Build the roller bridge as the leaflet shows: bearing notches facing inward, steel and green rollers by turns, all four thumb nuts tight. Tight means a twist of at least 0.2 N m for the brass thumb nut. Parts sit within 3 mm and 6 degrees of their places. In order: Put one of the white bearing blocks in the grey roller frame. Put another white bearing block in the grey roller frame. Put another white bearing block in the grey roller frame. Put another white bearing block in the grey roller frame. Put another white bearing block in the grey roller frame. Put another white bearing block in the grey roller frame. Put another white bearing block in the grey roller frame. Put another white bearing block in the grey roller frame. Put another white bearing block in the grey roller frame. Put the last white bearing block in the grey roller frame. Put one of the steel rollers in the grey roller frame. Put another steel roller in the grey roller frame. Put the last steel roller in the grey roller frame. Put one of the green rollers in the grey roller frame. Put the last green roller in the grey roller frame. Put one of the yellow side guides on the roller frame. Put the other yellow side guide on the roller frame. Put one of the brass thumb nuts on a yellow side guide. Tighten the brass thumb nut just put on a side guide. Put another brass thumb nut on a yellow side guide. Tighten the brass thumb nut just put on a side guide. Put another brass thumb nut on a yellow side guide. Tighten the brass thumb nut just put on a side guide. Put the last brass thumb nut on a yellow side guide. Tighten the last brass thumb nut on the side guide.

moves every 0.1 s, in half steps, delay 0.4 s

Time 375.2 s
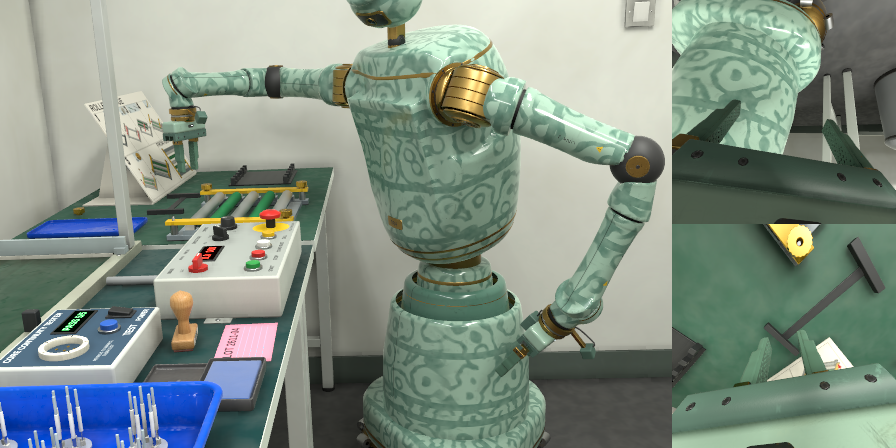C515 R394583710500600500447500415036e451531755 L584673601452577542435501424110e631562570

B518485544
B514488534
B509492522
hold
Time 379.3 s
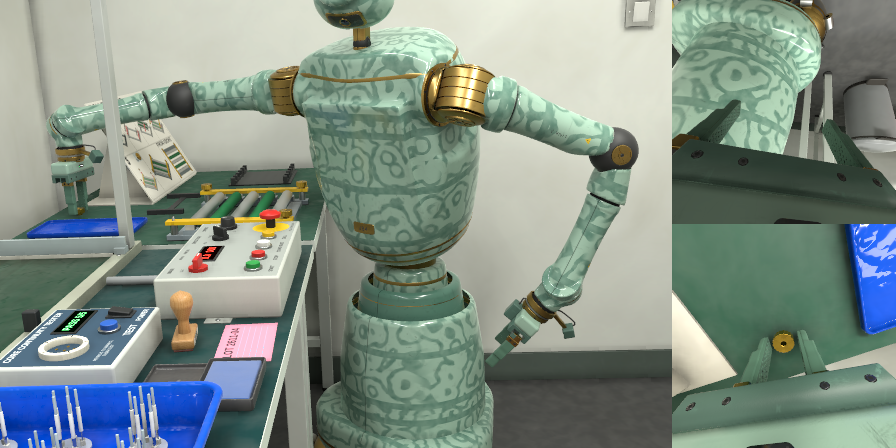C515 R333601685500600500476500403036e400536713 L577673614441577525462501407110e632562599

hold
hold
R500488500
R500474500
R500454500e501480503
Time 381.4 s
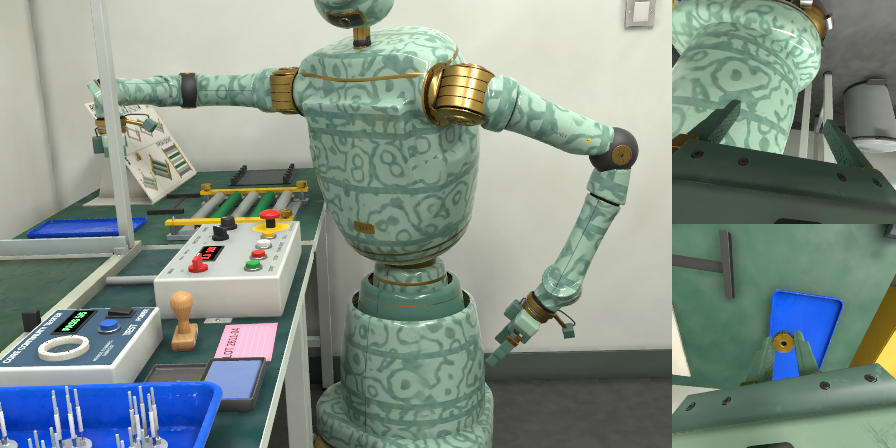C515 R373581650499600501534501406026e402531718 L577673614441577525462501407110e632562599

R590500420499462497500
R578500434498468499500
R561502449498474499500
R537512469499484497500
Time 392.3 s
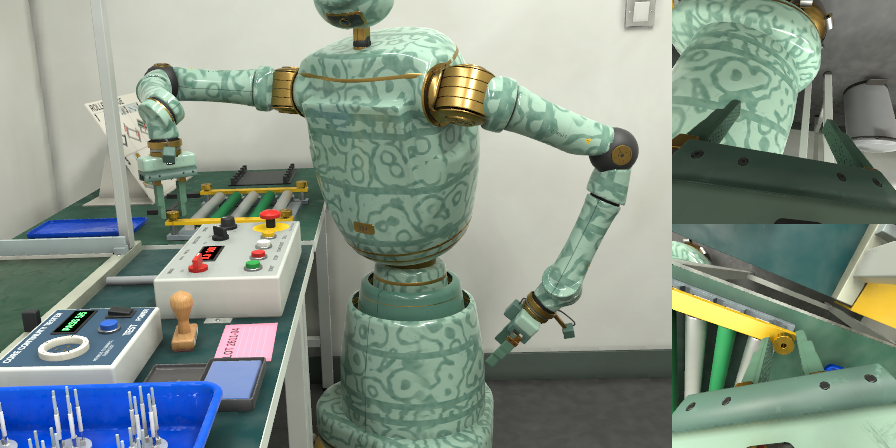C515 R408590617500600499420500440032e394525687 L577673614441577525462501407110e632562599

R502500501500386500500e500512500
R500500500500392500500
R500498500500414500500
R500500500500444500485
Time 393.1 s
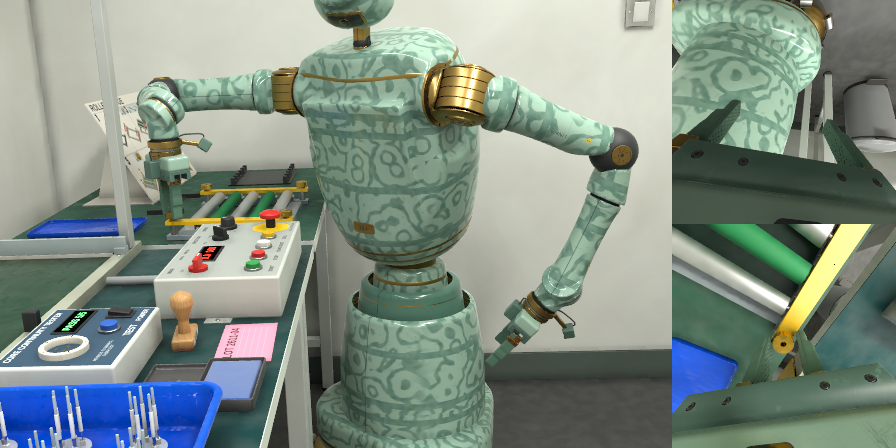C515 R408590616501600500568500426032e394533688 L577673614441577525462501407110e632562599

R503500499500614500500
R503500499501616498500
R503500499498614499500e501476498
R503500499498614499500
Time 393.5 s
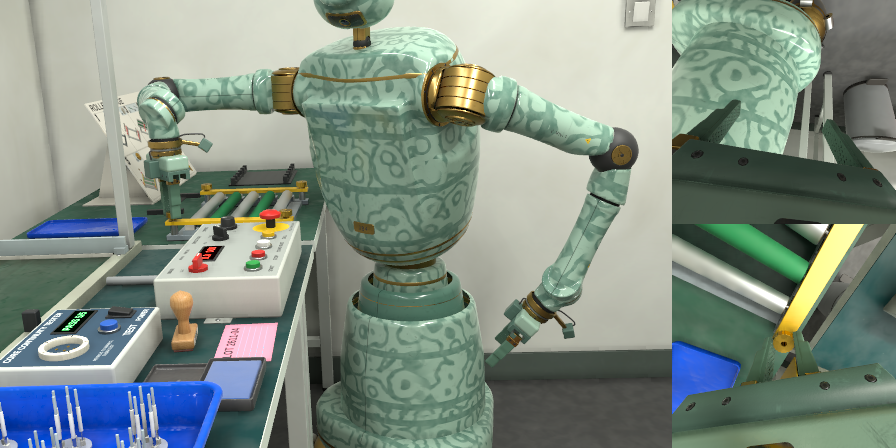C515 R408590616500600500551500414025e394532688 L577673614441577525462501407110e632562599

R501500498501614498500
R501500498501614498500
R502500497498616499500
R502500497498616499500
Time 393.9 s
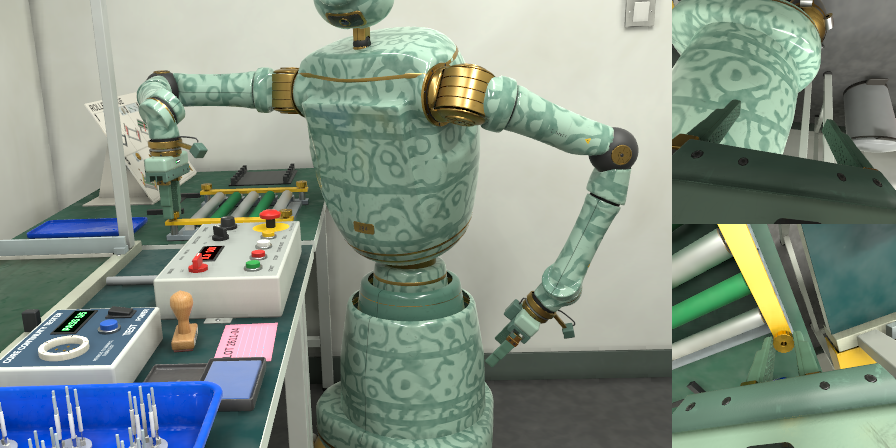C515 R407590617500600500467500406025e394528688 L577673614441577525462501407110e632562599

R502500497500614500500
R502500497500614500500
R500500496498614499500e503476495
R499500497498616499500
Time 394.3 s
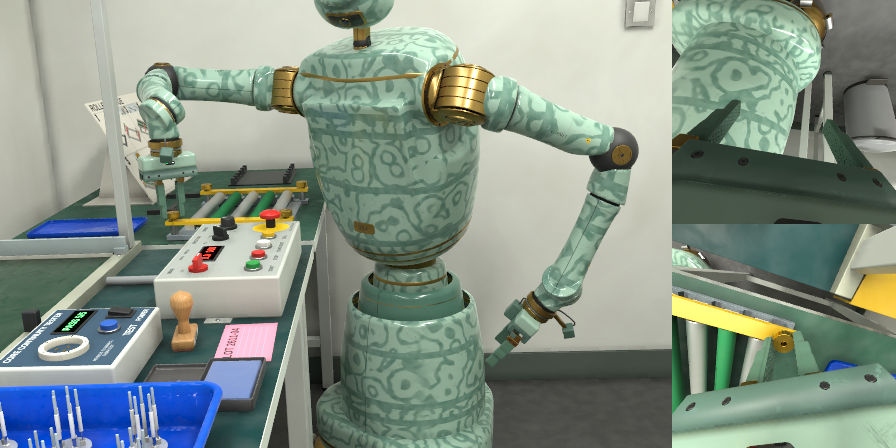C515 R408590618500600500406500466025e394524687 L577673614441577525462501407110e632562599

R499500497500616500500
R499500497500614500500
R499500497499614502500
R499500497499610502500
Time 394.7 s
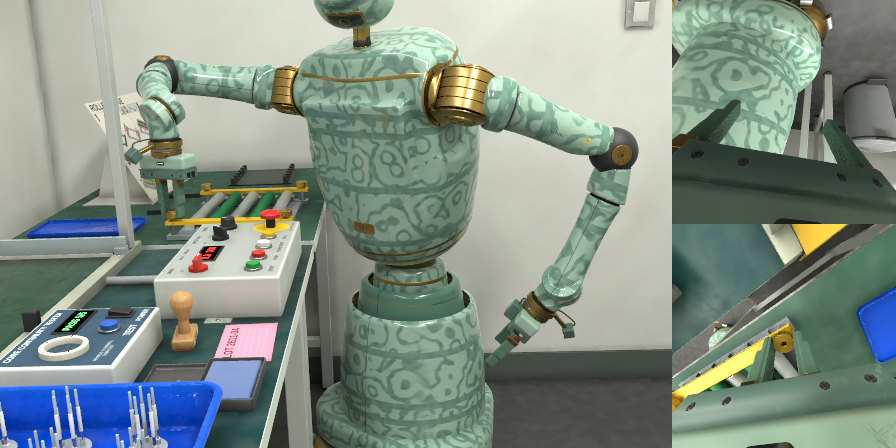C515 R408590618500600500413500550025e394519686 L577673614441577525462501407110e632562599

R499500497500588500500
R499500497500560500500
R499500497500532500500
hold
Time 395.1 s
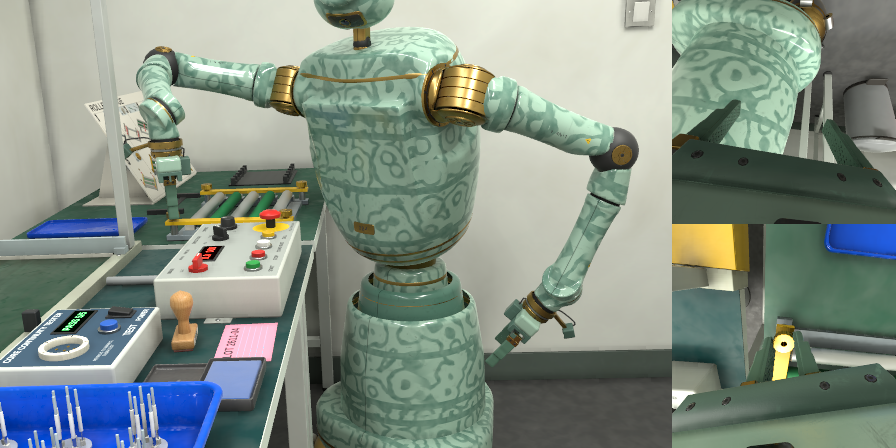C515 R409590618500600500484500599025e395514685 L577673614441577525462501407110e632562599

hold
R498500499500478500514
R498500499500450500508
R498500499500420500500
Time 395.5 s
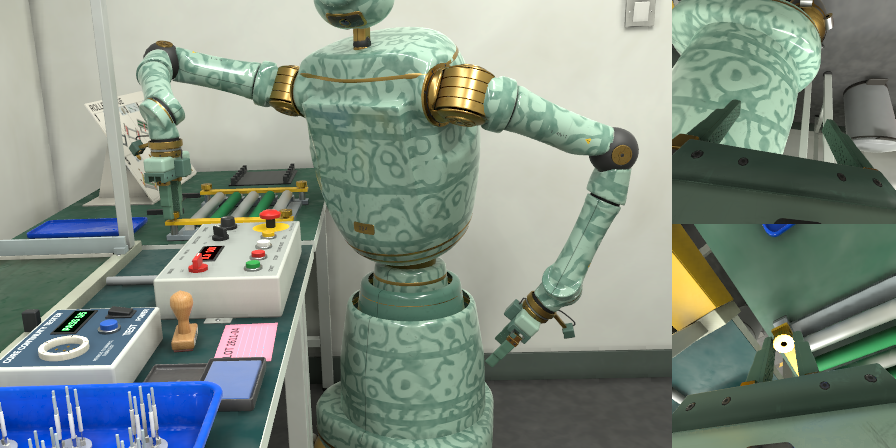C515 R409590617500600500532500595025e396512684 L577673614441577525462501407110e632562599

R502500501500396500500e496518507
R502498501500388500500
R500498500500386500500
R500500500500386500500
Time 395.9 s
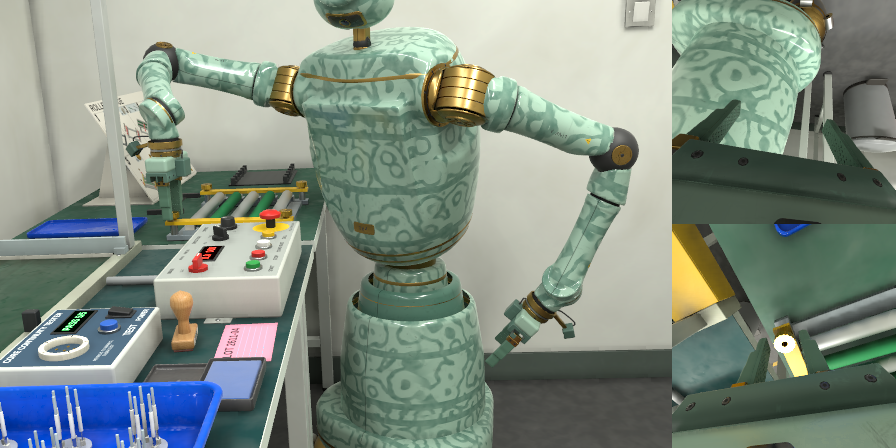C515 R409590617500600500516500599033e396513684 L577673614441577525462501407110e632562599

R500500500500386500500
R499500502500386500500
R499500502500386500500e497516508
R502500501500386500500
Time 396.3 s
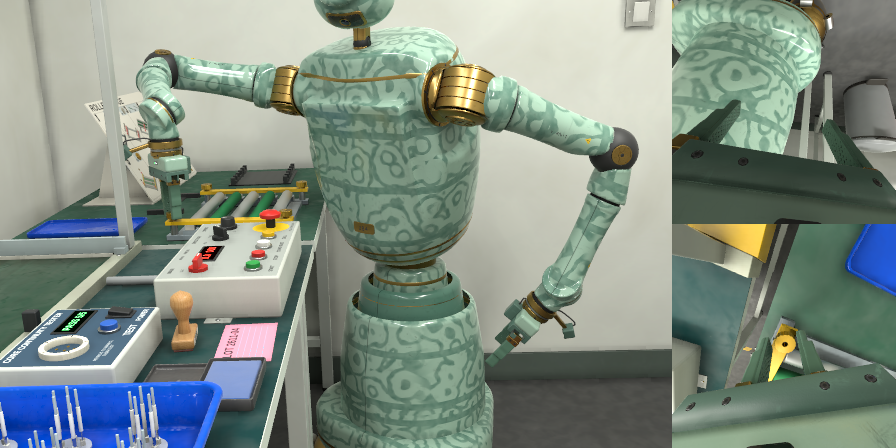C515 R409590617500600500438500578033e395517685 L577673614441577525462501407110e632562599

R502500501499386502500
R500500500500386500500
R500500500500384500500
R500500500500384500500
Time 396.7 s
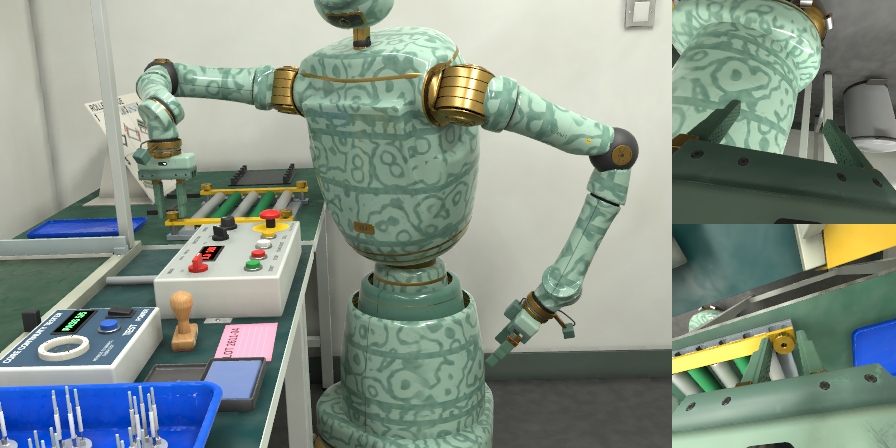C515 R408590617500600500400500502033e394522687 L577673614441577525462501407110e632562599

R500498500500386500500e499512502
R500498500500386500500
R502500501499386502500
R502500501498386499500
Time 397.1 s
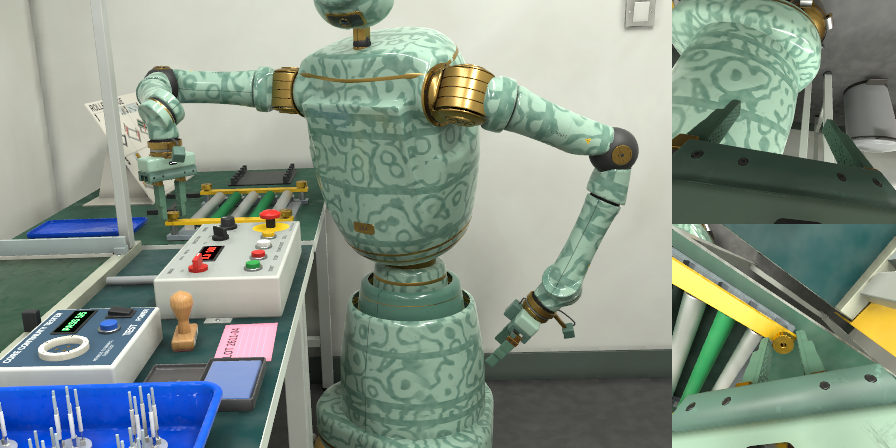C515 R408590617500600500435500424033e394527687 L577673614441577525462501407110e632562599

R500500500500390500500
R500500500499412502500
R500498500500444500485
R499498502500492500500
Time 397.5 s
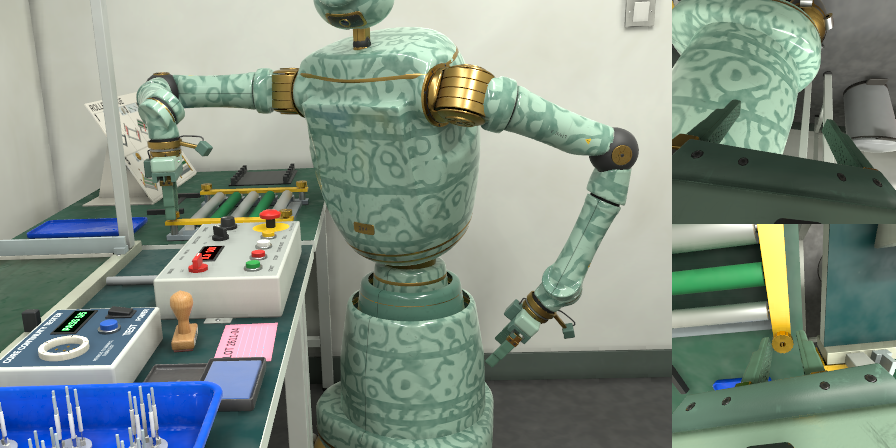C515 R408590616500600500517500402033e393530687 L577673614441577525462501407110e632562599

R500500500500536500500
R500500500500576500500
R503500499500604500500e500478500
R503500499500612500500
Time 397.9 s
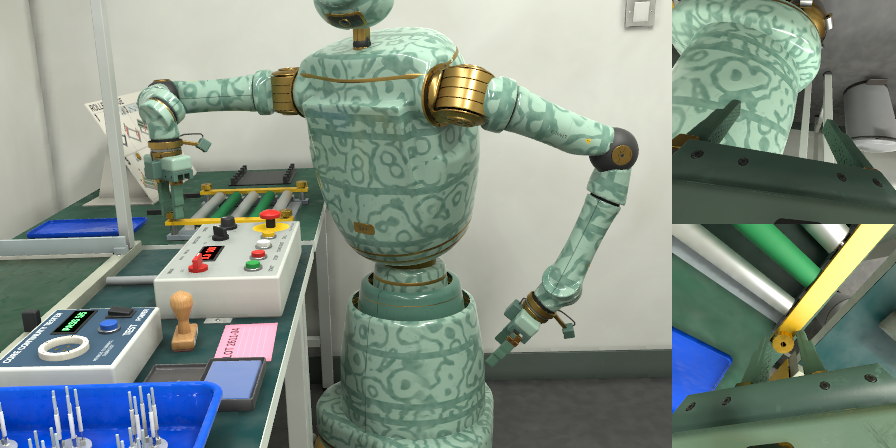C515 R408590616500600500574500433025e394534688 L577673614441577525462501407110e632562599

R503500499500614500500
R503500499500614500500
R503500499500614500500
R501500498498614499500
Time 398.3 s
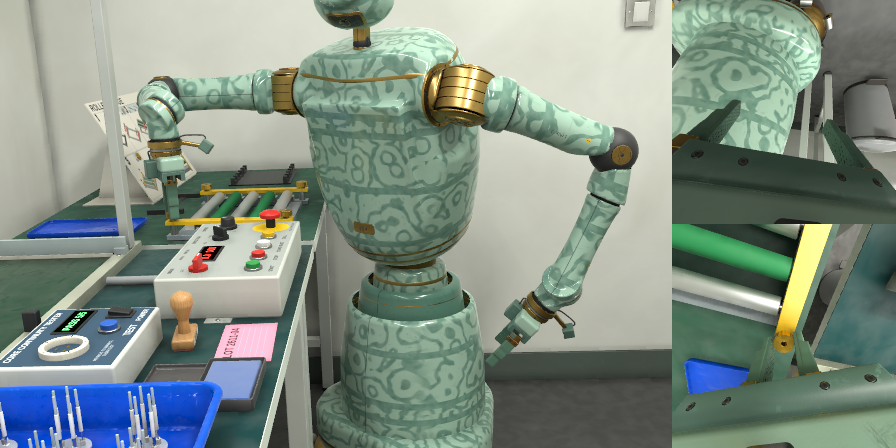C515 R408590616500600500531500405025e394531688 L577673614441577525462501407110e632562599

R501500498498616499500
R501500498500614500500e501474498
R501500498500614500500
R501500498500614500500
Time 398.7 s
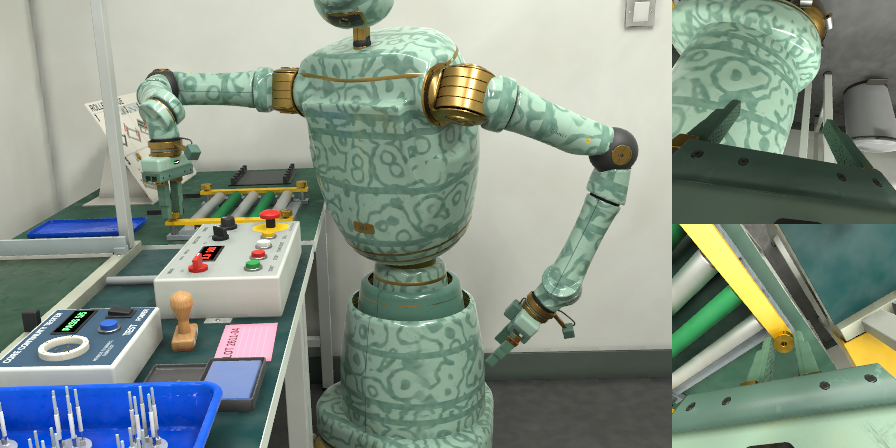C515 R407590617500600500447500415025e394527687 L577673614441577525462501407110e632562599

R501500498498616499500
R501500498498616499500
R499500497500614500500
R499500497500614500500
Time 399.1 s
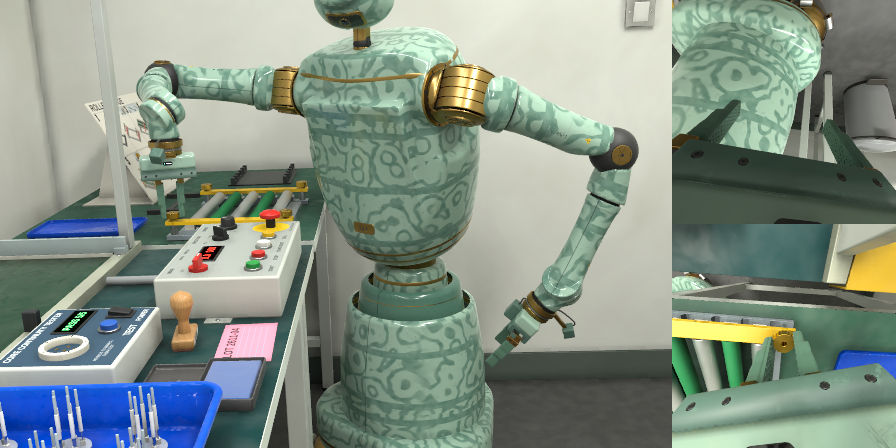C515 R408590618500600500401500486025e394522687 L577673614441577525462501407110e632562599

R499500497500614500500e504474493
R499500497500614500500
R498500499500610500500
R498500499500588500500
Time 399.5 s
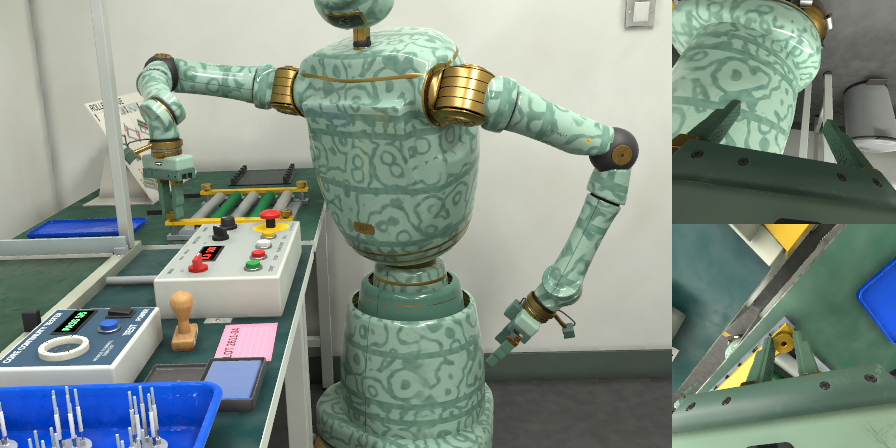C515 R409590618500600500427500568025e395518686 L577673614441577525462501407110e632562599

R498500499500560500500
R498500499500532500500
hold
hold
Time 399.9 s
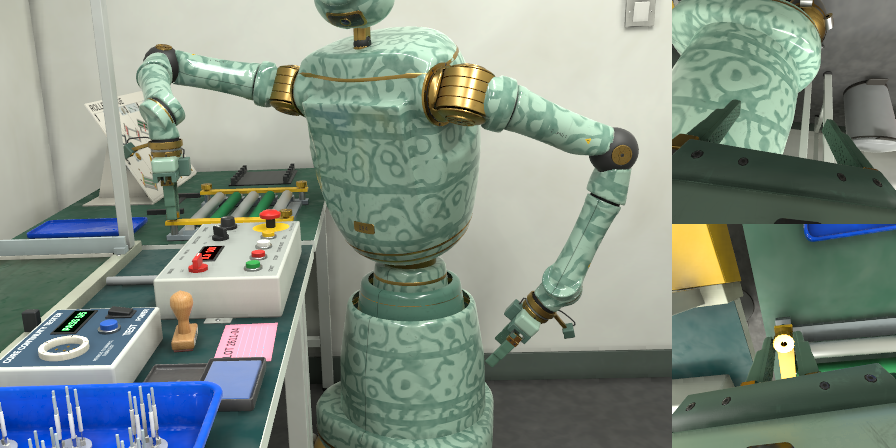C515 R409590617500600500504500600025e396513685 L577673614441577525462501407110e632562599

R498498499499478502515
R498498499499450502507
R500500500500420500500
R500500500500398500500
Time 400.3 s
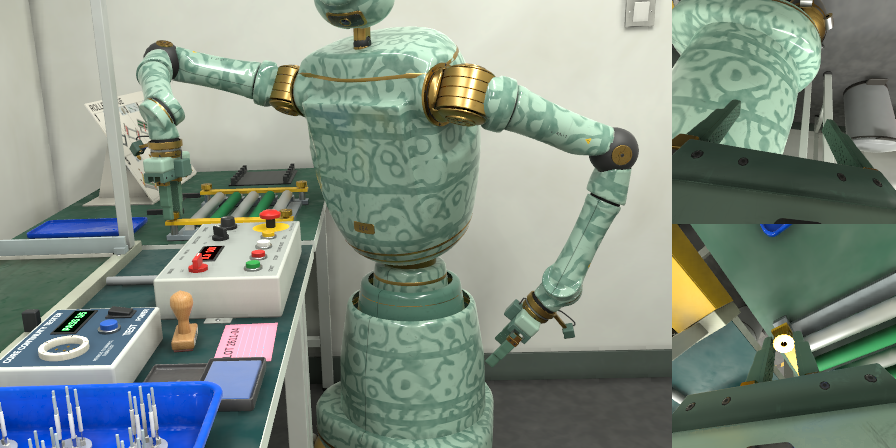C515 R409590617500600500533500595025e396512684 L577673614441577525462501407110e632562599

R500500500500388500500
R502500501500386500500
R502498501500386500500
R500498500500384500500e498512503
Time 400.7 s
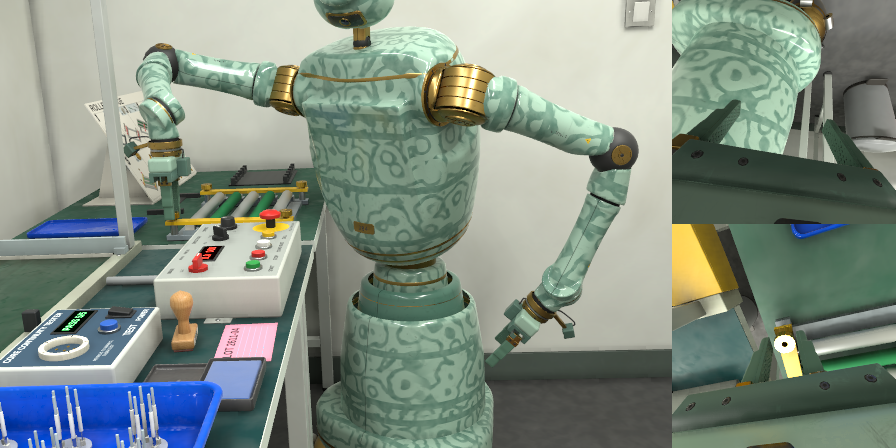C515 R409590617500600500498500600032e395514685 L577673614441577525462501407110e632562599

R500500500500386500500
R500500500500386500500
R499500502499386502500
R500500500499386502500
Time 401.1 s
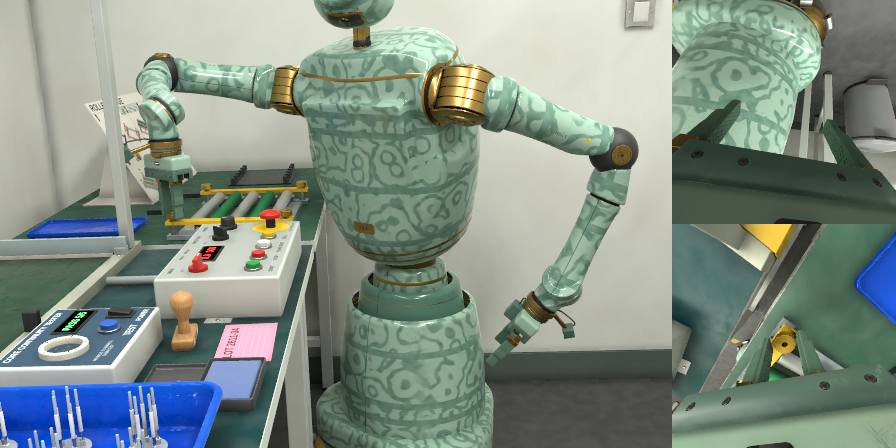C515 R409590618500600500422501563032e394519686 L577673614441577525462501407110e632562599

R502500501500386500500
R502500501500386500500
R500500500500386500500
R500500500499386502500
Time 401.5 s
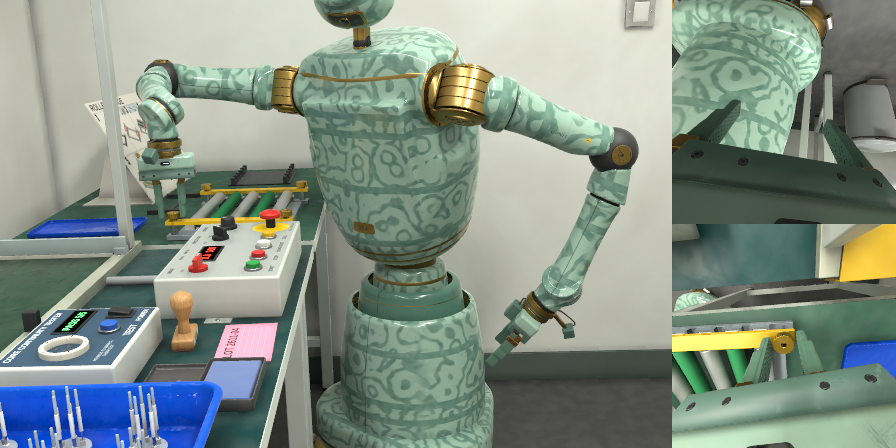C515 R408590617500600500402500479032e394523687 L577673614441577525462501407110e632562599

R502500501499386502500
R501500503500386500500e500512500
R500498500500386500500
R500498500500390500500
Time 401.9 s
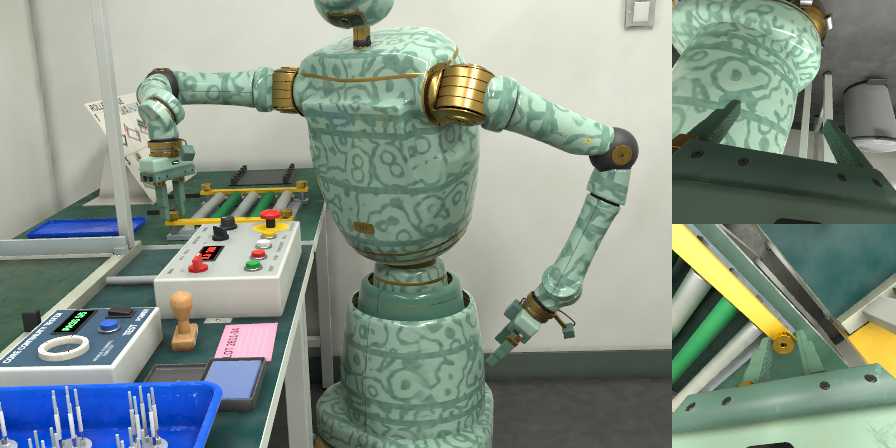C515 R408590616501600500453500411032e394528687 L577673614441577525462501407110e632562599

R500500500500412500500
R500500500499444502485
R500500500499492502500
R502500501500536500500
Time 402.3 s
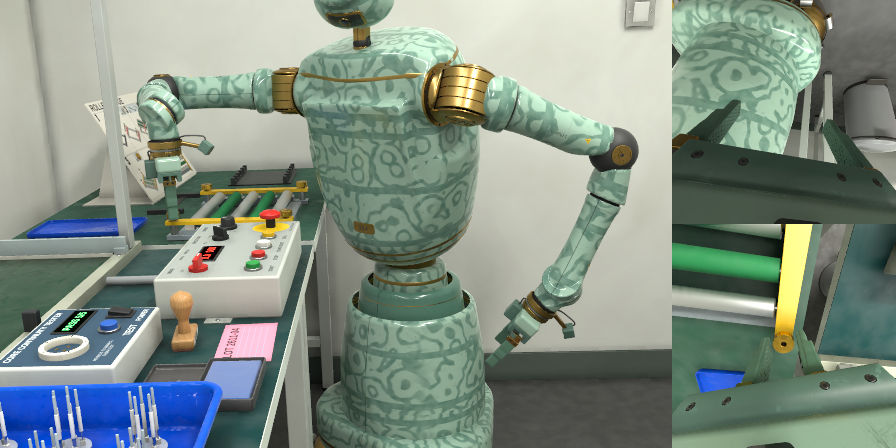C515 R408590616500600500538500408032e394531688 L577673614441577525462501407110e632562599

R502500501500576500500
R502500501500604500500
R502500501499614497500
R503500499499616497500e500476500
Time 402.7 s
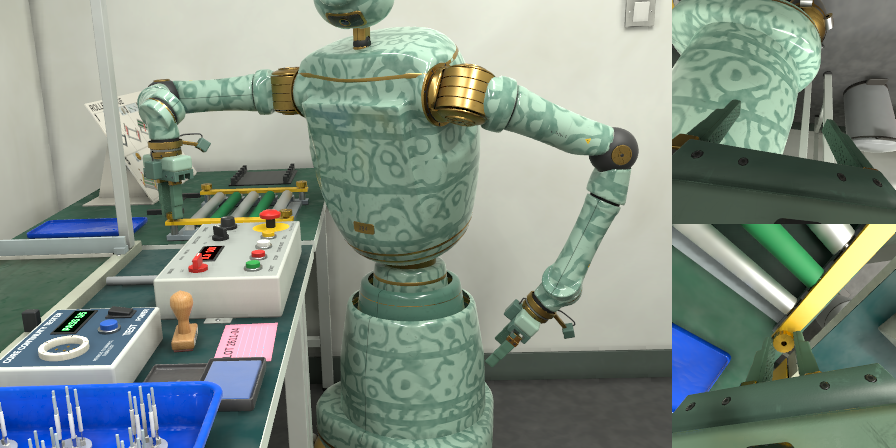C515 R408590616500600500572500431026e394533688 L577673614441577525462501407110e632562599

R503500499500616500500
R503500499500614500500
R501500498500614500500
R501500498500616500500
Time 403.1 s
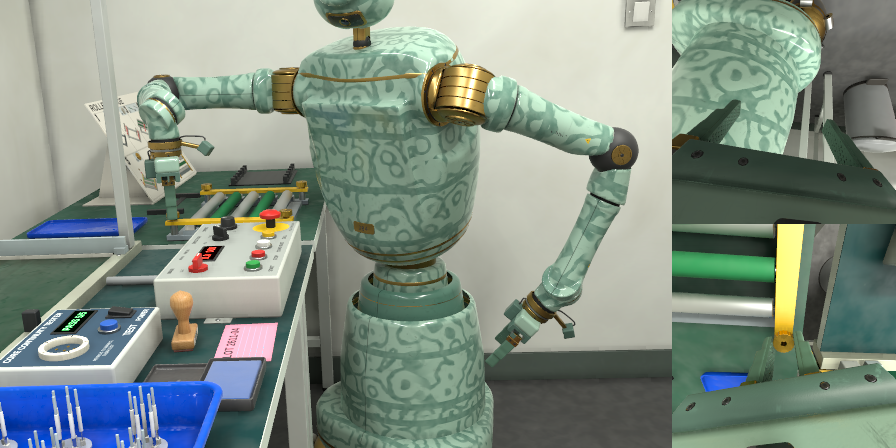C515 R408590616500600500522500402026e394531688 L577673614441577525462501407110e632562599

R501500498498614499500
R502500497498614499500
R502500497498614499500
R499500497500614500500e502476497
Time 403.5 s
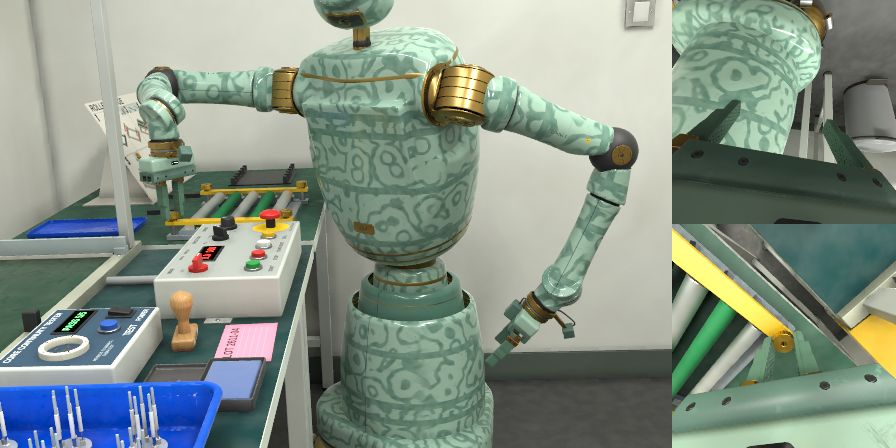C515 R407590617500600500430500429026e394526687 L577673614441577525462501407110e632562599

R499500497500614500500
R499500497500614500500
R499500497498616499500
R501500498498616499500
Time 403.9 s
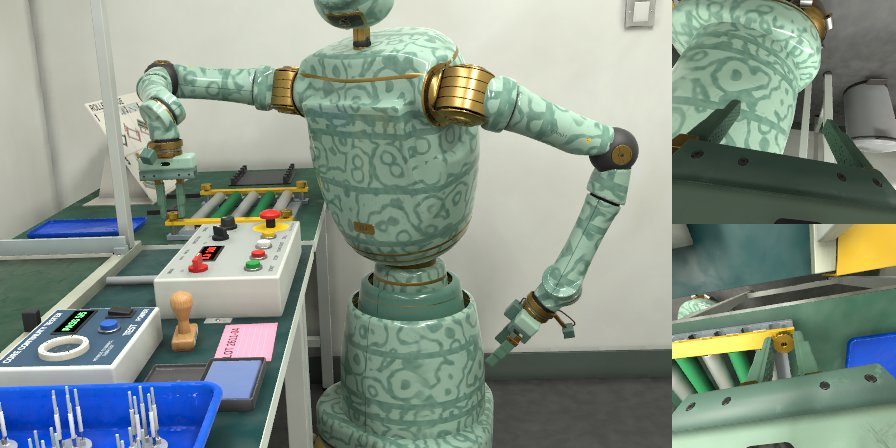C515 R408590618500600500400500509025e394522687 L577673614441577525462501407110e632562599

R501500498500614500500e505470492
R499500497500608500500
R499500497500588500500
R499500497500560500500
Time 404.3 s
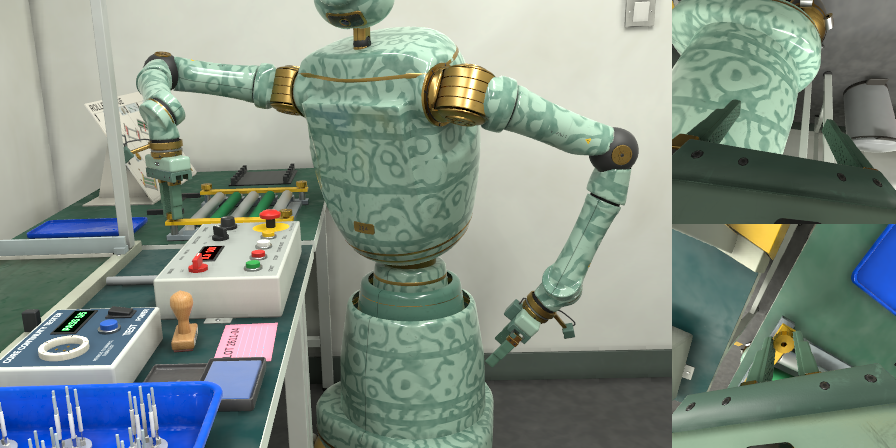C515 R409590618500600500443500582025e395517686 L577673614441577525462501407110e632562599

R498500499500532500500
hold
hold
R499498497500478500514
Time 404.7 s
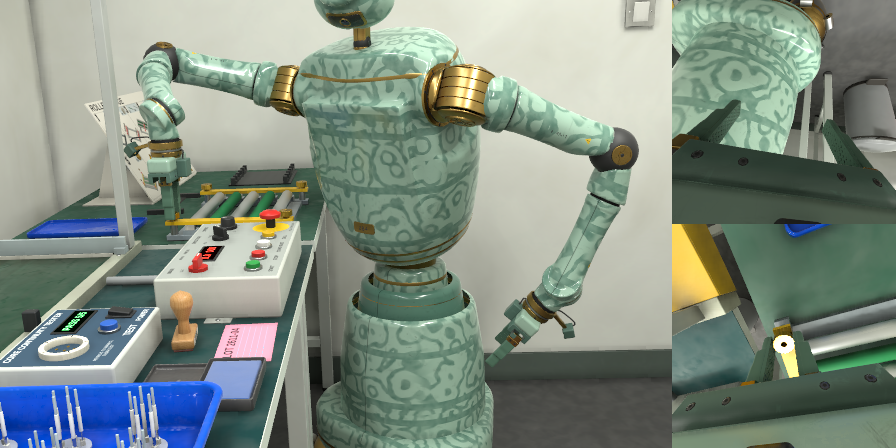C515 R409590617500600500519500598025e396512684 L577673614441577525462501407110e632562599

R499498497500450500507
R500498500500420500500
R502500501500398500500
R502500501500388500500
